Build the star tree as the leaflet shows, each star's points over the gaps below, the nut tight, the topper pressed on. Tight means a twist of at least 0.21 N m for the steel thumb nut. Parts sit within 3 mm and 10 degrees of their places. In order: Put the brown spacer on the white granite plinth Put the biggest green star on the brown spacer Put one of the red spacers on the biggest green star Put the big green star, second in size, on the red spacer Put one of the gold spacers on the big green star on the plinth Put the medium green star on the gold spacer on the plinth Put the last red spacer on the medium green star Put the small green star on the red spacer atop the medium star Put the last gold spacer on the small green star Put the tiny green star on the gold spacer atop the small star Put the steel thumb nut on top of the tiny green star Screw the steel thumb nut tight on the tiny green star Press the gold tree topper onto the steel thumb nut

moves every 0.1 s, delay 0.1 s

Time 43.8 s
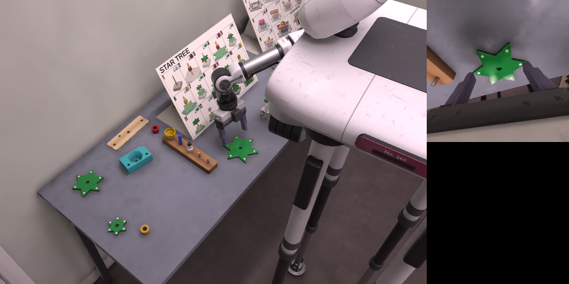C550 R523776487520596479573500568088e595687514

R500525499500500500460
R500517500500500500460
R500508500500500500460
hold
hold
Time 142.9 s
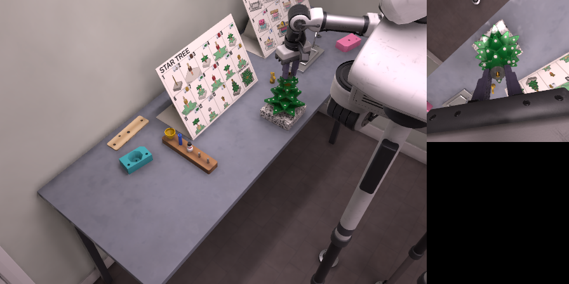C550 R571737524500600500403500474025e660686508

R500501500500555500500
R500501500500555500500
R500501500500555500500
R500501500500555500500
R500501500500555500500
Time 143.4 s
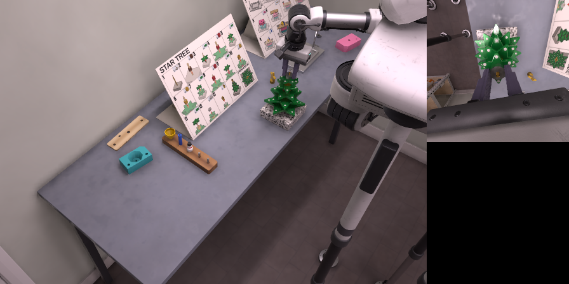C550 R571737524500600500419500559025e660681507

R500501500500555500500
R499500500500555500500
R499500500500555500500
R499500500500555500500
R499500500500555500500
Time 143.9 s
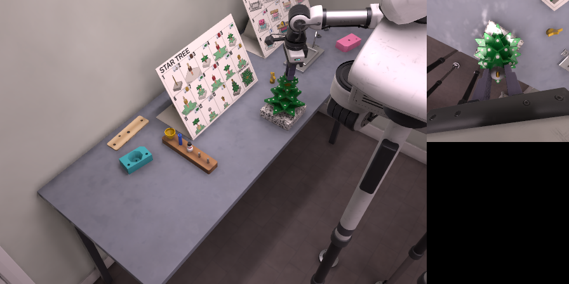C550 R572738524500600500505500600025e660673505

R499500500500555500500
R500500500500555500500e497488497
R500500501500555500500e500501500
R499500501500555500500
R499500501500555500500e498495500
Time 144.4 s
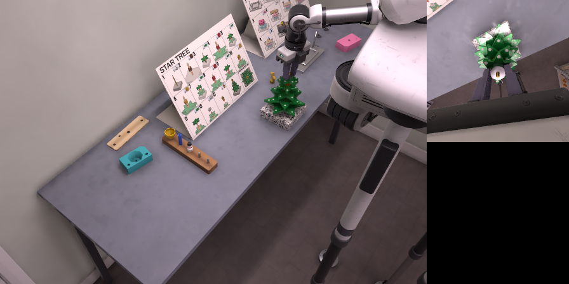C550 R572738524500600500591500542025e659666503

R500500501500555500500e500503501
R500500501500555500500
R500500501500555500500e500503501
R500500501500555500500e501505502
R500500501500555500500
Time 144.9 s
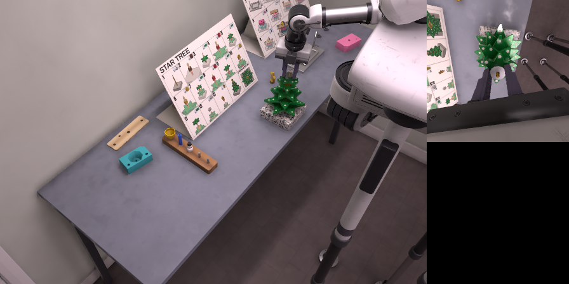C550 R572738524500600500590500457025e659666503

R500500501500555500500
R500500501500551500500e496484495
R500500500500533500500
R501500500500513500500
hold
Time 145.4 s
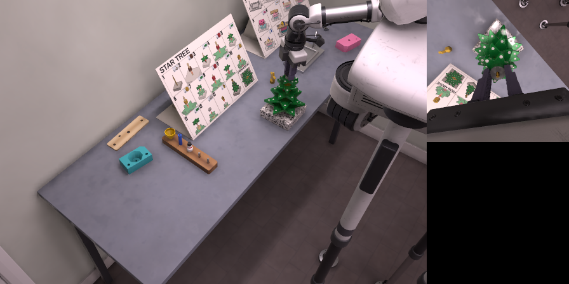C550 R571738524500600500525500403025e658662502

hold
R500500500500500500514
R500500500500500500513
hold
hold
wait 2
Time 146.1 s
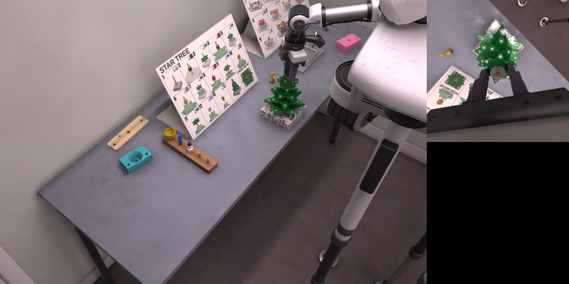C550 R572738524500600500523500403038e658662502

R500500500500488500500
R500500500500468500500
R500500500500452500500
R500500501500446500500
R500500500500445499500e503521507
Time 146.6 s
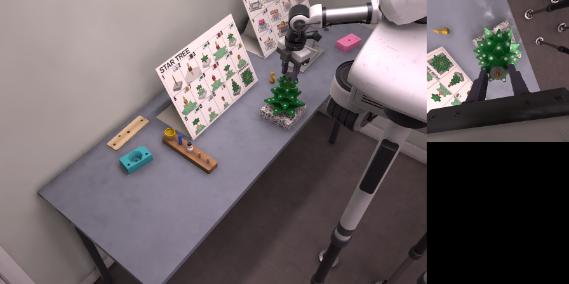C550 R572738524500600500566500425038e658665503

R500500500500445500500
R500500500500445500500
R500500500500446500500
R500500500501446500500
R500501500500445500500
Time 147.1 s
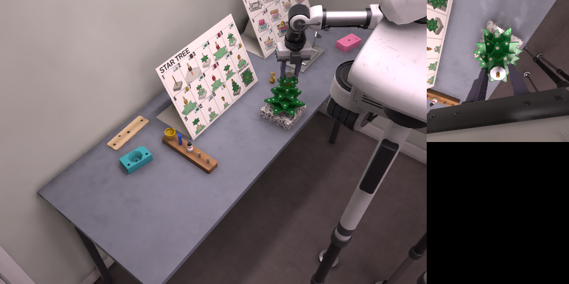C550 R571738525500600500597500523038e660676506

R500500500500445500500
R500500500500445500500
R500500500500446500500
R500500500500446500500
R500500500500445500500
